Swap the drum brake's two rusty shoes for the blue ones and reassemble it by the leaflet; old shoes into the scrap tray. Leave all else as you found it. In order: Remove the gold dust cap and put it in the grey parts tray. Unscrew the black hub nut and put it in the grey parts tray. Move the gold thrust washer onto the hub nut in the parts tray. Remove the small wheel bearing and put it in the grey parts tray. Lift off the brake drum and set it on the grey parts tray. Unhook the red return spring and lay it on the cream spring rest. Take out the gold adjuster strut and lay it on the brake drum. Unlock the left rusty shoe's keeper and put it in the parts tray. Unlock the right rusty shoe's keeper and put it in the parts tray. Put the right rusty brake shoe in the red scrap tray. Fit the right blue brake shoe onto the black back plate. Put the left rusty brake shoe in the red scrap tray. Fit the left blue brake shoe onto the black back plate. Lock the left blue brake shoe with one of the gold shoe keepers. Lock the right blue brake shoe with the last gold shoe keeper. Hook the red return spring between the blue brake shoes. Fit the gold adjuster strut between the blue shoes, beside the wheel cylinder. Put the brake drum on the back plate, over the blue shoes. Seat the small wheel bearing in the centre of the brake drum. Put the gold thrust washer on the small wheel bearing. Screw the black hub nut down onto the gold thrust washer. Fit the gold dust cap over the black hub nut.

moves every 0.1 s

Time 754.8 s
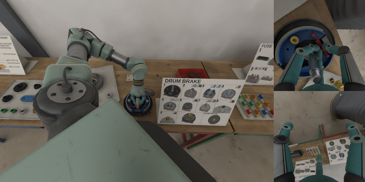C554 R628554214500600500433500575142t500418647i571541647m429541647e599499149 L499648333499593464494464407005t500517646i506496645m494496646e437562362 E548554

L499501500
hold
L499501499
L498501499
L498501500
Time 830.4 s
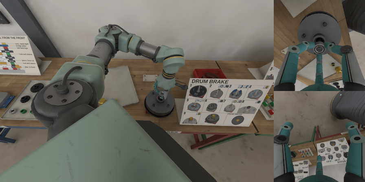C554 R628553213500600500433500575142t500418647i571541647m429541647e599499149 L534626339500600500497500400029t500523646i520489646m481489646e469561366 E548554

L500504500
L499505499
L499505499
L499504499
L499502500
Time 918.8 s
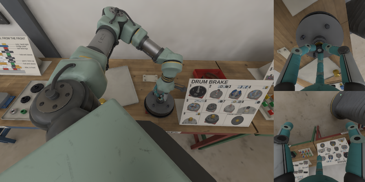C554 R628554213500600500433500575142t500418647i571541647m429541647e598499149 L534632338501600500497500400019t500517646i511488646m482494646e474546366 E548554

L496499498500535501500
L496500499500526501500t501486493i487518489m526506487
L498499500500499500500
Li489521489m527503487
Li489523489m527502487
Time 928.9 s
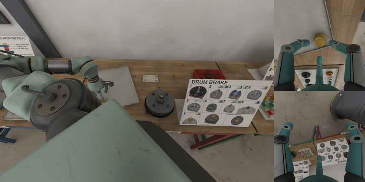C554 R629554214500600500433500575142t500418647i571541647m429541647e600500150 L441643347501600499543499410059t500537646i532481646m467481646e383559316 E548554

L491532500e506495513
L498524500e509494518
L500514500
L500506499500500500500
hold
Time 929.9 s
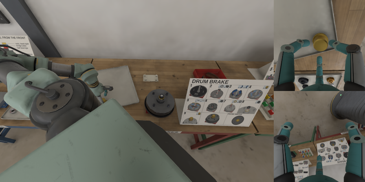C554 R629553214500600500433500575142t500418647i571541647m429541647e600499150 L439653347501600500545500410059t500537646i532481646m467481646e385556320 E548554

hold
L500500499
L501502497
L501504496
L502505496e505498508
L502505497e505496509
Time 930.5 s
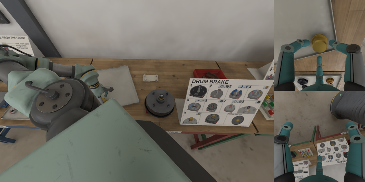C554 R629554214500600500433500575142t500418647i571541647m429541647e600499150 L439654346500600500545500411059t500537646i532481646m467481646e386556322 E548554

L501506498
L500506499
L499506499
L500506499e505499508
L500506499e506498509
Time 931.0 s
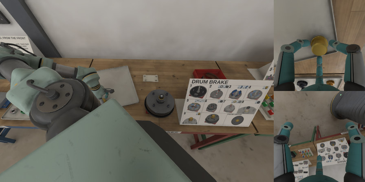C554 R629554214500600500433500575142t500418647i571541647m429541647e600499150 L439658346501600500545500410059t500537646i532481646m467481646e388556324 E548554

L499506498e506496510
L500505499
L499506499
L500506499
L500504499
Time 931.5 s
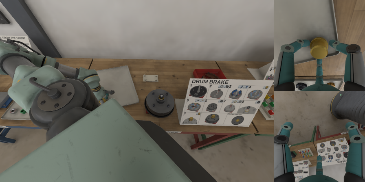C554 R629554214500600500433500575142t500418647i571541647m429541647e600499150 L439661346500600500545500411059t500537646i532481646m467481646e390555328 E548554

hold
hold
hold
Lt500496500i496503500m504502500
hold
Lt500496500i496502500m504502500
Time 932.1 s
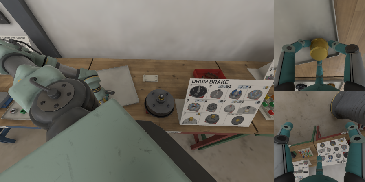C554 R629554214500600500433500575142t500418647i571541647m429541647e600499150 L440662346501600500545500410052t500534646i529483646m470483646e390555328 E548554

Lt500496500i496502500m504502500
Lt500496500i496502500m504502500
Lt500496500i496502500m504502500
Lt500496500i496502500m504502500
Lt500496500i496502500m501501500
Lt500499500i499501500m502501500
Lt500497499i494503498m506503498
Lt500496498i492505497m508504497
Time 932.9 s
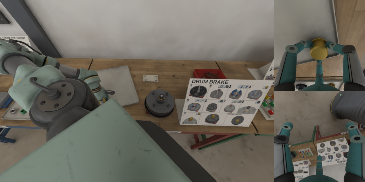C554 R629554214500600500433500575142t500418647i571541647m429541647e600499150 L440661346501600500545500410043t500529647i525485647m474485647e390555328 E548554

hold
hold
hold
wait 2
L500500499
hold
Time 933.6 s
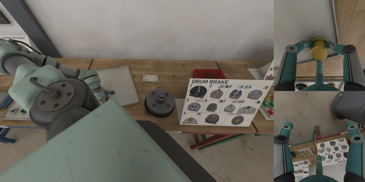C554 R629554214500600500433500575142t500418647i571541647m429541647e600499150 L440662346500600500545500411042t500528646i525486647m474485647e390555328 E548554

hold
Lt500492497i488506495m512506495
Lt500480492i474515486m526515487
Lt500468483i461522471m540522472
Lt500464479i456525464m545525465
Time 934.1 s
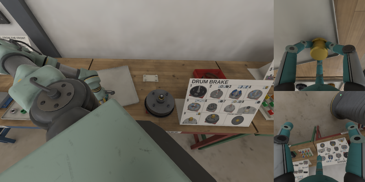C554 R629554214500600500433500575142t500418647i571541647m429541647e600499150 L440662346500600500545500410041t500526645i525485647m473486647e390555329 E548554

hold
Lm545525464
Lt500466480
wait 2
L499496499e501495502
L499491499e500494500
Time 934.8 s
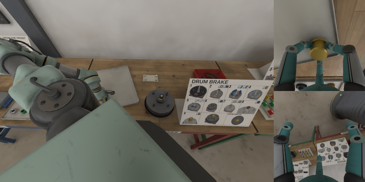C554 R629554214500600500433500575142t500418647i571541647m429541647e600499150 L440661346500600500545500410041t500526645i524484647m473486647e390555329 E548554

L499486499e498491498
L499486499e497492497
L499489499
hold
hold
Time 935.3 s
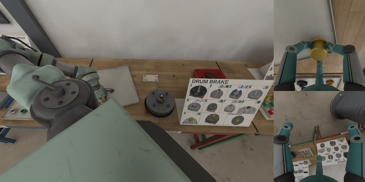C554 R629554214500600500433500575142t500418647i571541647m429541647e600499150 L440657346501600500545500410041t500525645i524484647m473486647e389552327 E548554

hold
hold
L501492499
L502483499e498490499
L504472499e495487494
L506465499e494488492
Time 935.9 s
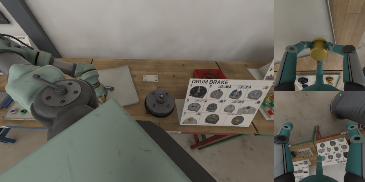C554 R629554214500600500433500575142t500418647i571541647m429541647e600499150 L441651346501600500545500411041t500525645i524484647m473486647e389550326 E548554

Re501498500 L513464498e496493494
L520467497
L528475496501500501500
L533481496
L536484497
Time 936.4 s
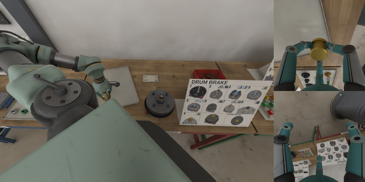C554 R629555214500600500433500575142t500418647i571541647m429541647e600500150 L451640345500600501545501411041t500525645i524484647m473486647e390549328 E548554

L537485498
L537485497
L538485496501500500500
L538485497
L538485498
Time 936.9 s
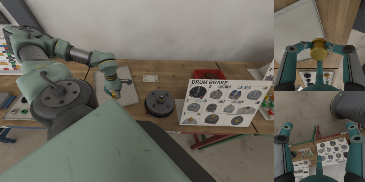C554 R629555214500600500433500575142t500418647i571541647m429541647e600500149 L468634344499600502545502411041t500525645i524484647m473486647e401551341 E548554

L537486498
L537486496
L538486496501500500500
L538486496
L538486497501500501500
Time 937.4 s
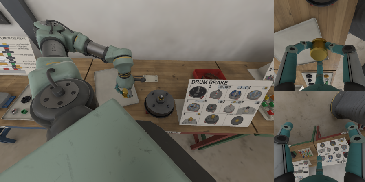C554 R628555214500600500433500575142t500418647i571541647m429541647e600500149 L485628343499600503545503411041t500525645i524484647m472486647e416552353 E548554

L537486497
L537486497
L537486497
L537487497501500500500
L537490497
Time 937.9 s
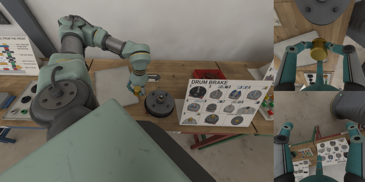C554 R628555214500600500433500575142t500418647i571541647m429541647e599500149 L501622342498600503545504411041t500525645i523484647m472486647e435551362 E548554

L538493496
L539496495
L539498494e548495509
L539499494e548494506
L539499495
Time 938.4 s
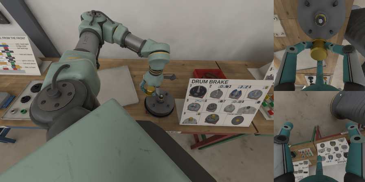C554 R628554214500600500433500575142t500418647i571541647m429541647e599499149 L519620340498600504545504411041t500525645i523484647m472486647e455549366 E548554

L539499495
L539501495
L535507495
L525518496
L514528498
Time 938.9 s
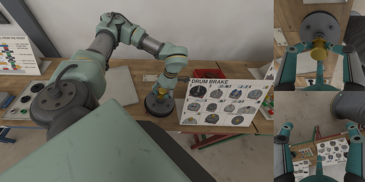C554 R628554214500600500433500575142t500418647i571541647m429541647e598499149 L534624338498600504545504411040t500525645i523484647m472486647e472550367 E548554

L505529500
L501522501
L499512501
hold
hold
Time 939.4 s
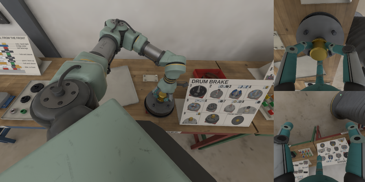C554 R628554213500600500433500575142t500418647i571541647m429541647e599499149 L535632339498600504545504411040t500525645i523484647m472486647e475556366 E548554

L499499499
hold
hold
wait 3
L498498500
hold
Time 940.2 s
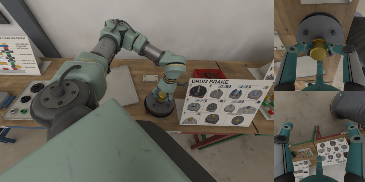C554 R628554213500600500433500575142t500418647i571541647m429541647e599499149 L535632338498600504545504411040t500525645i523484647m472486647e475556366 E548554

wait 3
L498499500
L497499499
L496499499
hold
L498500500
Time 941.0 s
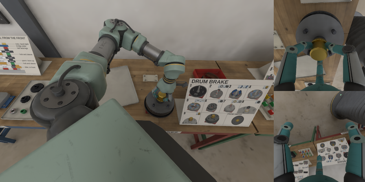C554 R628554213500600500433500575142t500418647i571541647m429541647e599499149 L534632338498600504545504411040t500525645i523484647m472486647e474556366 E548554

L498501500
L499502500
hold
L499501499
L498501499
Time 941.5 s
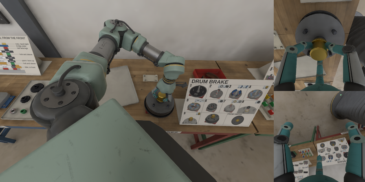C554 R628554213500600500433500575142t500418647i571541647m429541647e599499149 L534633338498600504545504411040t500525645i523484647m472486647e474556366 E548554

L498502499
L499502500
L499502500
L499502499
L499501499
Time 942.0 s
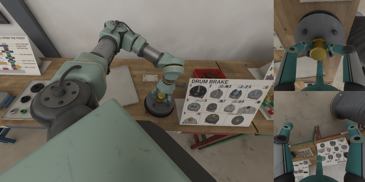C554 R628554213500600500433500575142t500418647i571541647m429541647e599499149 L534634338498600504545504411040t500525645i523484647m472486647e474557366 E548554

L499502499
hold
L499503499
L499504499500500500500
L499499500
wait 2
